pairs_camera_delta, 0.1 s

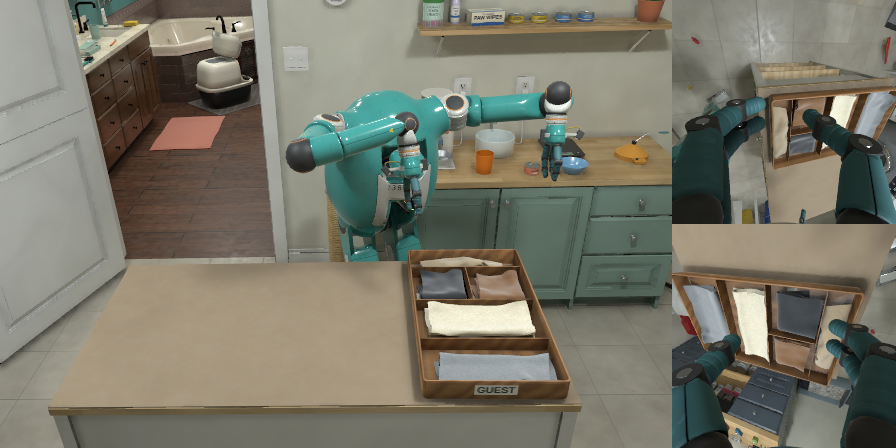R 226 -46 1738, 14 97 18, -3 -18 98, 92, tips 0 -55 146, 12 54 147, -12 54 147. L 643 -148 1827, 0 97 23, -7 23 -97, 39, tips 0 28 146, 12 -27 147, -12 -27 147. Base. Camera 1878, -3 -87 -48

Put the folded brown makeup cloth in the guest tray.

R: position x=-33 y=-6 z=-5 rotation rx=+0.4 ry=-0.7 rz=-0.1 grip=+6 thumb thumb_x=+0 thumb_y=-4 thumb_z=+0 index index_x=+0 index_y=+3 index_z=+0 middle middle_x=+0 middle_y=+3 middle_z=+0 | L: position x=+0 y=+0 z=+0 rotation rx=+0.0 ry=+0.0 rz=-0.1 grip=+1 thumb thumb_x=+0 thumb_y=-1 thumb_z=+0 index index_x=+0 index_y=+1 index_z=+0 middle middle_x=+0 middle_y=+0 middle_z=+0 | base forward=+0 left=+0 turn_left=+0.0
